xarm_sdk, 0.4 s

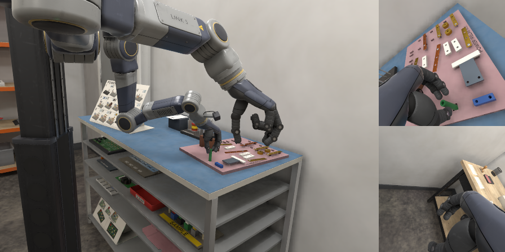R 493 -241 257, 1 0 -100, 100 0 1, 49, tips 15 14 125, 24 79 126, 6 78 125, -10 40 66, -21 40 60. L 445 218 64, 0 0 -100, -71 -70 0, 20, tips 15 -30 124, 24 -65 125, 6 -65 125, -10 -40 66, -21 -39 59. Base. Camera 344 -817 428, 1 97 -25, 100 0 4
right.set_servo_cartesian([492.7, -241.5, 256.6, 179.7, 0.2, 90.0])
right.set_gripper_position(435)
right.move_thumb(15.0, 14.4, 124.5)
right.move_index(23.9, 78.7, 125.6)
right.move_middle(5.9, 78.4, 125.4)
right.move_ring(-10.2, 39.8, 66.5)
right.move_little(-21.2, 39.6, 59.7)
left.set_servo_cartesian([444.7, 217.8, 64.2, 179.8, 0.1, -45.5])
left.set_gripper_position(176)
left.move_thumb(14.7, -29.8, 124.2)
left.move_index(23.8, -64.6, 124.9)
left.move_middle(6.4, -64.8, 125.1)
left.move_ring(-10.2, -40.0, 65.7)
left.move_little(-21.4, -39.1, 59.1)
base.move(0.0, 0.0, 0.0)

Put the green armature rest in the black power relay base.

right.set_servo_cartesian([492.7, -241.6, 256.6, 179.7, 0.3, 90.0])
right.move_thumb(15.1, 14.2, 124.5)
right.move_middle(5.8, 77.5, 125.4)
right.move_ring(-10.3, 39.9, 66.4)
right.move_little(-21.7, 39.6, 59.1)
left.set_servo_cartesian([441.9, 217.3, 63.7, 179.8, 0.2, -45.0])
left.set_gripper_position(101)
left.move_thumb(14.6, -34.3, 124.5)
left.move_index(23.9, -61.9, 124.9)
left.move_middle(6.4, -60.7, 125.2)
left.move_ring(-10.3, -40.0, 66.0)
left.move_little(-20.9, -39.3, 58.9)
base.move(0.0, 0.1, 0.0)
